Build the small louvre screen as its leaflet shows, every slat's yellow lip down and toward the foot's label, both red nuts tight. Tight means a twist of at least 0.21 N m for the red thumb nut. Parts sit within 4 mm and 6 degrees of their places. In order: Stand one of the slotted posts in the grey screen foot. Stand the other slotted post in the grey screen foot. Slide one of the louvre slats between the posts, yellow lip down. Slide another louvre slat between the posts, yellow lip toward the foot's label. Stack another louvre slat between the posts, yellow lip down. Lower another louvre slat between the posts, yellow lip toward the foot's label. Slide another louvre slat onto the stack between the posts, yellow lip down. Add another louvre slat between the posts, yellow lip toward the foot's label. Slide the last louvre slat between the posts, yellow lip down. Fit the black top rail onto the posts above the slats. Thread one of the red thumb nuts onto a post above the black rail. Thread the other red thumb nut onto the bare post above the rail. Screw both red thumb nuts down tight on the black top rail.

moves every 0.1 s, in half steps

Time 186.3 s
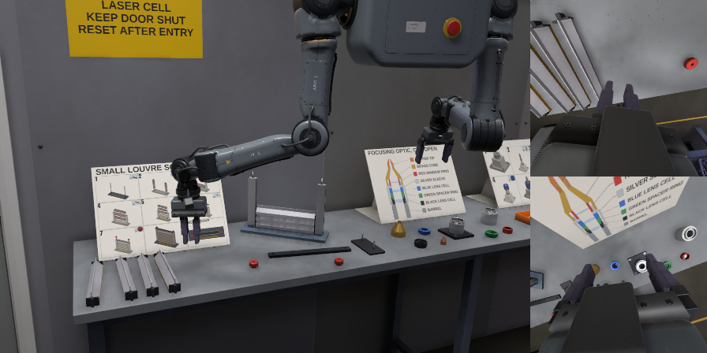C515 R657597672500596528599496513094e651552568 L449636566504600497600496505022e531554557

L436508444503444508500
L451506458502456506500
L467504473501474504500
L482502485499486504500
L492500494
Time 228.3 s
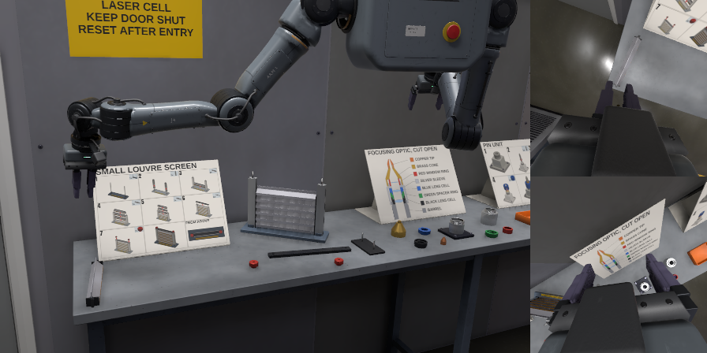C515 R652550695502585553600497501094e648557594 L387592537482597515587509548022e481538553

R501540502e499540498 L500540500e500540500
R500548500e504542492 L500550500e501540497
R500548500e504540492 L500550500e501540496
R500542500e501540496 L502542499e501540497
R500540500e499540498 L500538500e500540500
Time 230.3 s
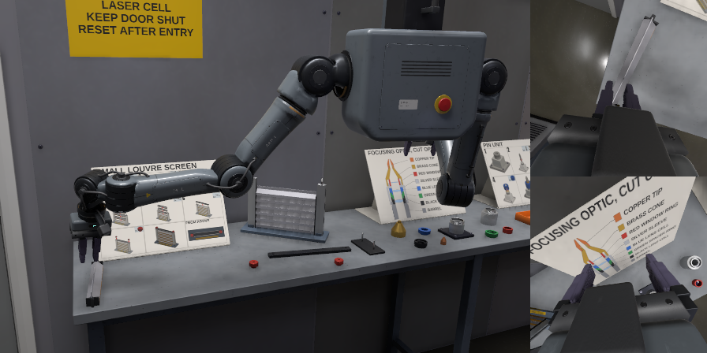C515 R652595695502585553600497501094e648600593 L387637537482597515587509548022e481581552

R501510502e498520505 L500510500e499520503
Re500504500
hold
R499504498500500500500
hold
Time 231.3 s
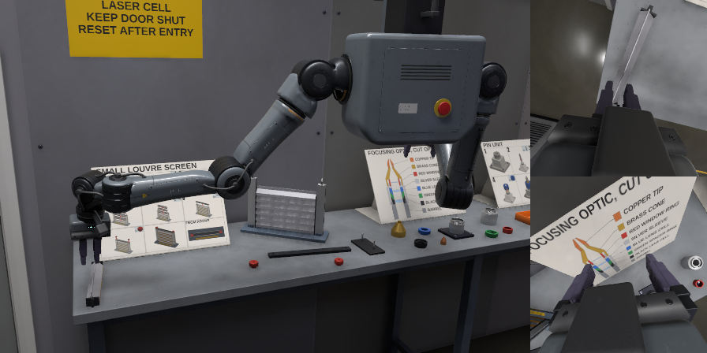C515 R652595695502585553600497501094e648602594 L388638537487598512590506543022e479582551

L508502497484522484500
L508502497487520486500
L506500498488514489500
L504500499494508494500
L500500500497504497500
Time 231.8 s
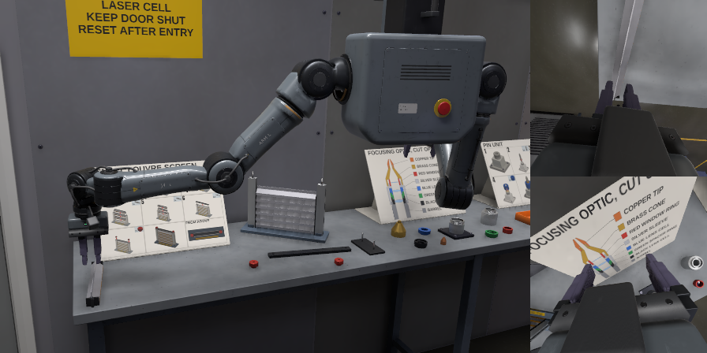C515 R652595695502585553600498501094e648602594 L390638537500600501596500528022e476578548

hold
L500500500
hold
hold
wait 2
L497512510
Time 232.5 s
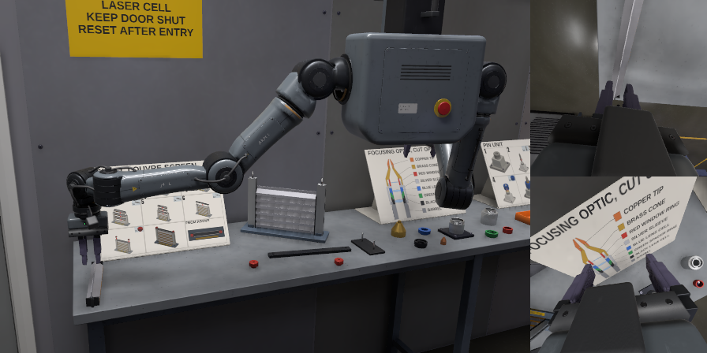C515 R652595695502585553600498501094e648602594 L389638537500600500596500528022e475578548

L494524519
L489534529500498500500
L487540536
L487542534500498500500
L490542527
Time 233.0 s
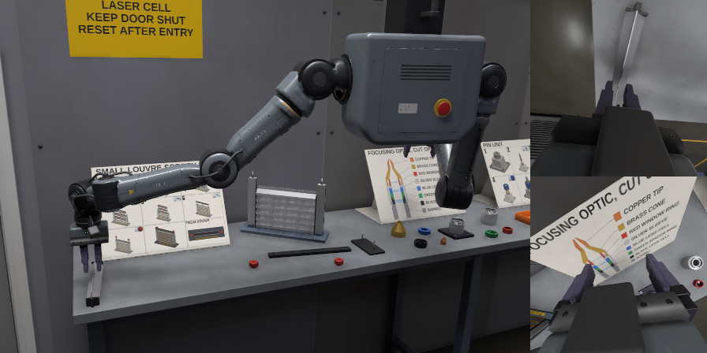C515 R652595695502585553600497501094e648602594 L387648544500600500596500529022e472575549

L495534515
L498524507
hold
L500502500
hold
hold
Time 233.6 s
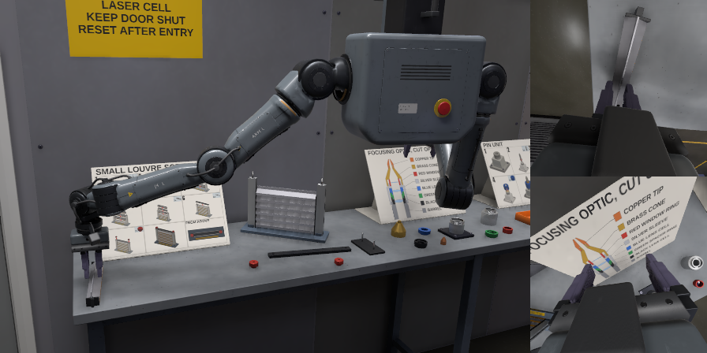C515 R652595695502585553600498501094e648602594 L386653546500600500596500529022e471573550

L500500500500500500478
hold
hold
hold
hold
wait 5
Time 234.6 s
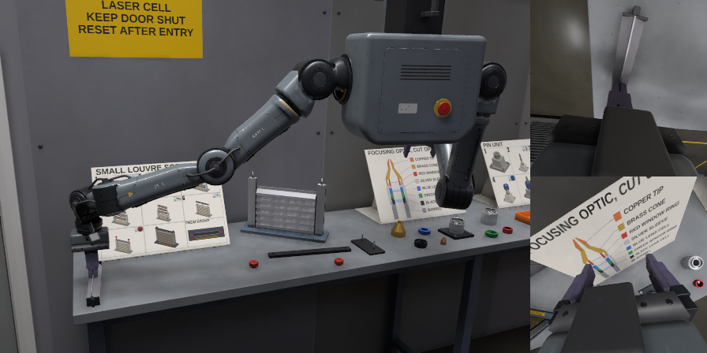C515 R652595695502585553600498501094e648602594 L386653546500600500596500530001e471573550

R500498500 L500498500
R500490500e498492501 L500490500e502494499
R500478500e500478500 L500478500e502480499
R500468500e501466497 L498466501e500466500
R500458500e500460500 L498458501e502462499
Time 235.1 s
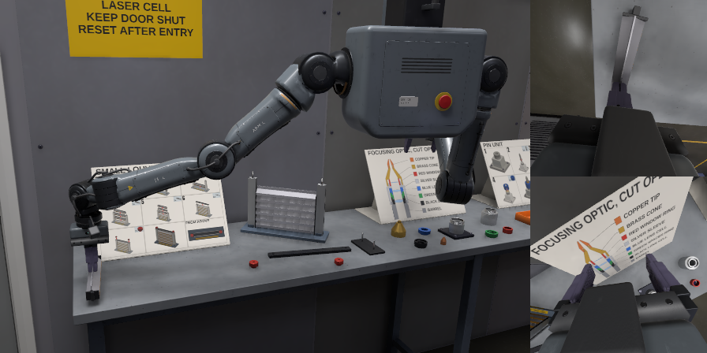C515 R652590695502585553600497501094e648598594 L386647546500600500596500530001e471569550

R500450500e498458505 L500448500e504462499
R500452500e498458505 L500450500e504462499
R500458500e498460501 L500458500e502460499
R500460500e500460500 L500460500e500460500
R500460500e500460500 L500458500e499460498
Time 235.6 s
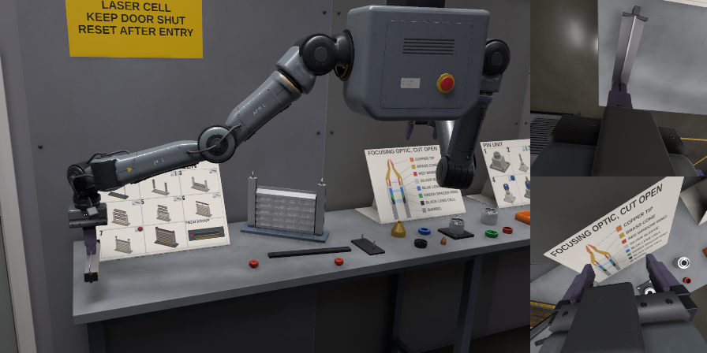C515 R653578695502585553600498501094e647587595 L386636546500600500596500529001e471559550

R498462501e501460497 L500462500e499460498
R500460500e499460498 L500460500e500460500
R500460500e500460500 L500458500e502460499
R500460500e499460498 L500460500e500460500
R500462500e501460497 L500462500e500460500
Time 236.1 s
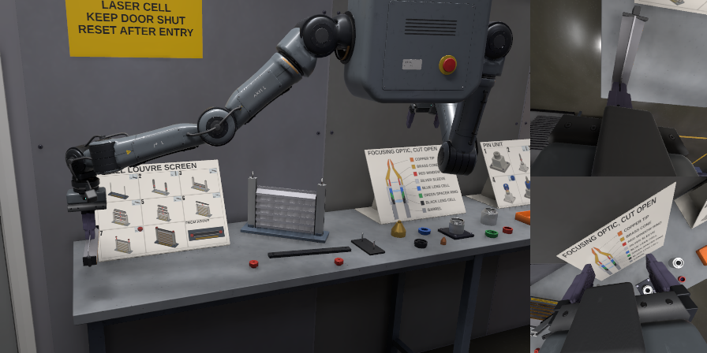C515 R652566695502585553600498501094e647576595 L386624546500600500596500529001e471548550

R500460500e501460497 L500460500e500460500
R500458500e500460500 L498456501e500460500
R500460500e500460500 L500458500e500460500
R500462500e499460498 L500460500e499460498
R500462500e499460498 L500462500e499460498
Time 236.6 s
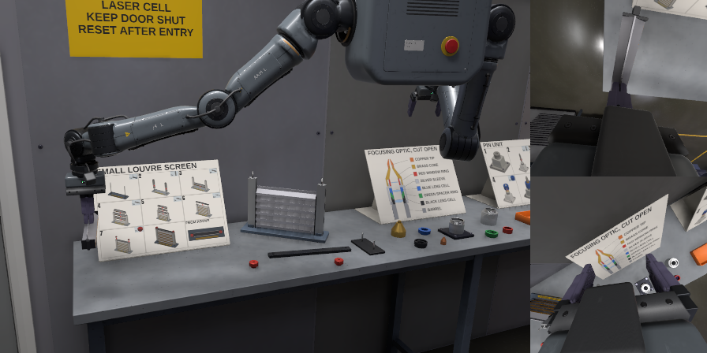C515 R652555695502585553600497501094e647565595 L386613547500600500596500530001e471537550

R500460500e500460500 L500460500e500460500
R498462501e501460497 L500462500e500460500
R500472500e503460490 L500472500e497456499
R500484500e503472490 L500482500e497468499
Re501488496 Le499488498
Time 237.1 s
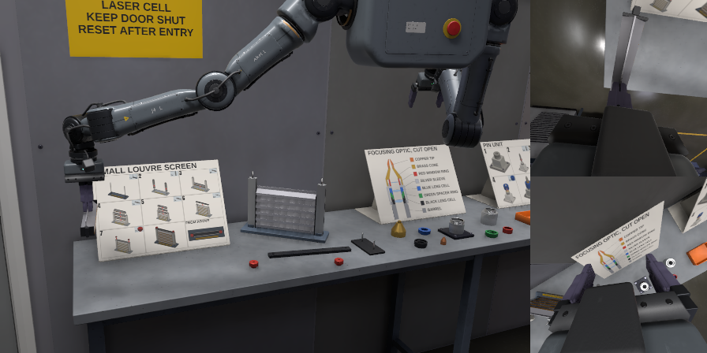C515 R652548695502585553600498501094e648554594 L386605547500600500596500529001e471526550

R500498500
hold
hold
R500498500
L501496502501498502500
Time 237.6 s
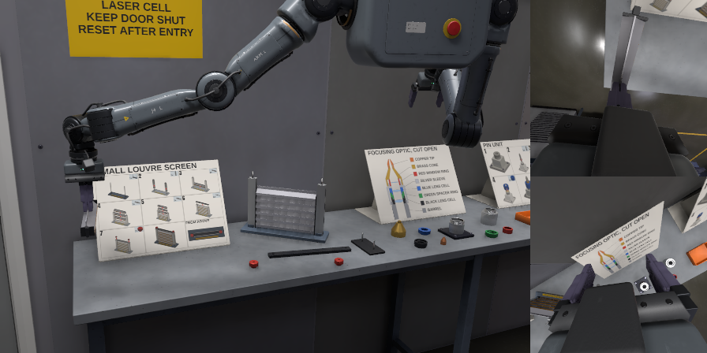C515 R652547695502585553600498501094e648554594 L386605547500600501596500530001e471526550

L507482508499496504500
L521472518499492504500
L547476539501484508500
L570486554501478510500
L586496563501474510500
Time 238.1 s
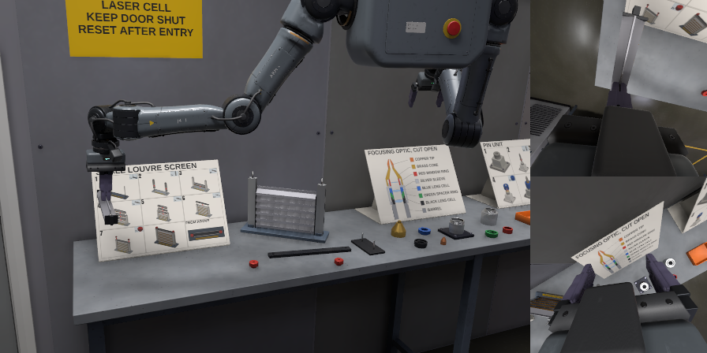C515 R652547695502585553600497501094e648554594 L396600554493600500591506540001e487540556

L586498565501474510500
L584500566501474508500
L586502565500476506500
L586500563500476506500
L586500563500478506500
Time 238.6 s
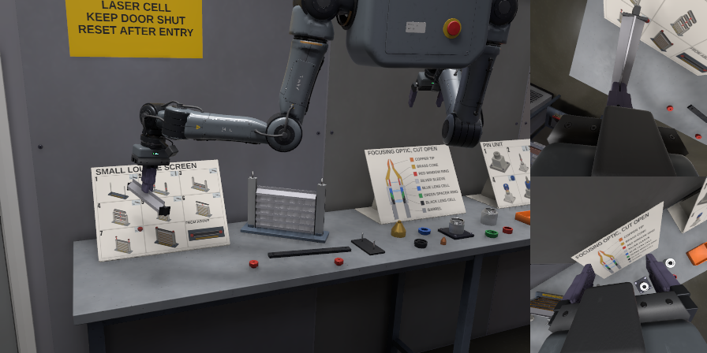C515 R652547695502585553600497501094e648554594 L419599572485599498578513561001e515553563

L586498563499478504500
L586496563501480504500
L586494563501480504500
L588494563501482502500
L586494563502482499500
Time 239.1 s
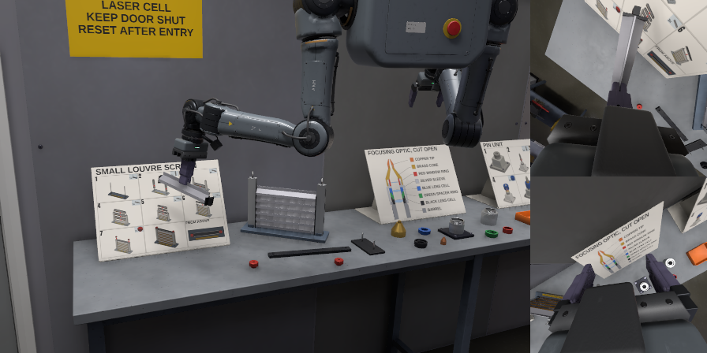C515 R652547695502585553600497501094e648554594 L443598589481598495564516575001e534554555

L586494565504482499500e532496476
L586494565504484499500e524496477
L588494563501486497500
L586494563503486497500
L586492565503486497500
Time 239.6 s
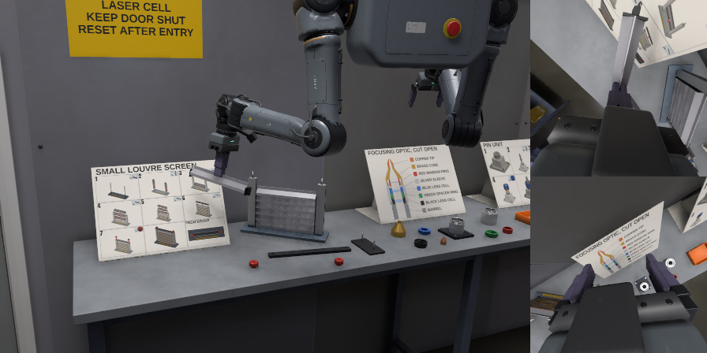C515 R652547695502585553600497501094e648555594 L470596609483598495550513585001e540553547

L586494565502486495500
L586494565504486494500
L585494568504488494500
L585496568504488494500
L585496568504488494500
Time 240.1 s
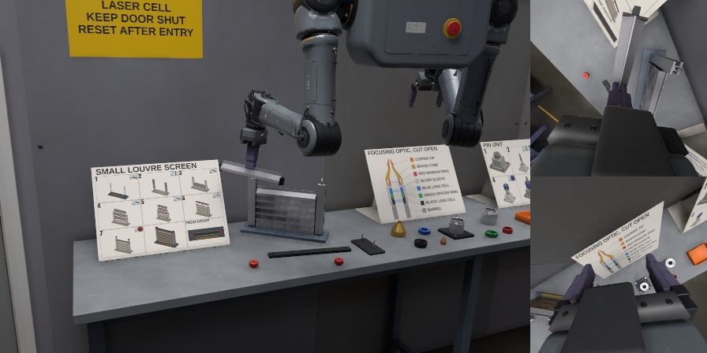C515 R652547695502585553600497501094e648555594 L491595625488599496540509591001e537553547

L587496567504488494500e495504529
L587496567506490494500e499506534
L583498566506490494500e498506537
L574500559504490494500e498504537
L563500552504492494500
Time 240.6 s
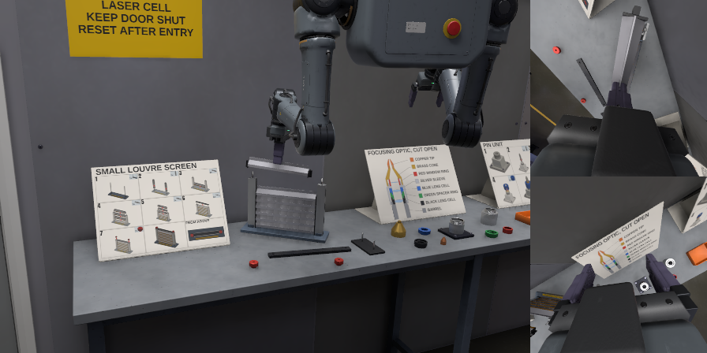C515 R652547695502585553600497501094e648554594 L516594644493600500530502595001e535554556

L543504534503494497500
L524508519
L510504509501500497500
L506502504501500497500
hold
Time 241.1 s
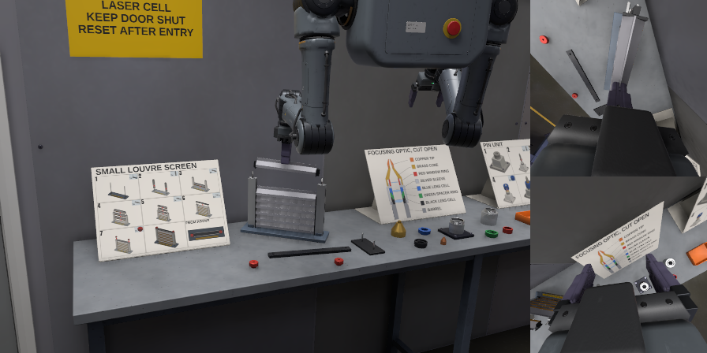C515 R652547695502585553600497501094e648554594 L521595648495600501528500596001e535555559

hold
hold
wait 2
L499514498
L501528497
L503534497
